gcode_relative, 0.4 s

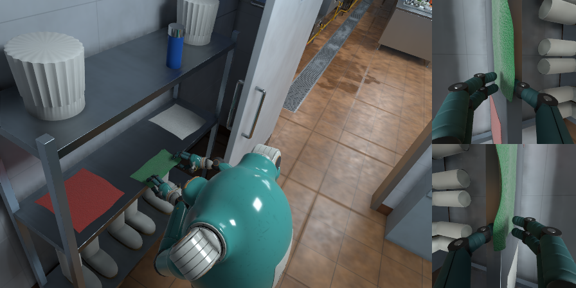R 460 -373 787, 93 21 -31, 30 8 95, 24, tips 0 -20 145, 12 22 146, -12 20 146. L 462 -169 787, 92 -25 -30, -29 8 -95, 20, tips 0 18 146, 12 -20 147, -12 -17 147. Camera -134 662 1950, 27 -72 -64, -86 -48 18

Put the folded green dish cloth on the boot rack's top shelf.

T1 G91 G1 X-1.7 Y0.1 Z0.1 A0.0 B0.0 C0.0 S10.9
T1 M100 (thumb) 0.0 5.9 0.0
T1 M100 (index) 0.0 -4.5 0.0
T1 M100 (middle) 0.0 -4.5 0.0
T2 G91 G1 X-2.1 Y0.3 Z-0.4 A0.0 B0.0 C0.0 S4.3
T2 M100 (thumb) 0.0 -4.6 0.0
T2 M100 (index) 0.0 5.6 0.0
T2 M100 (middle) 0.0 5.1 -0.1
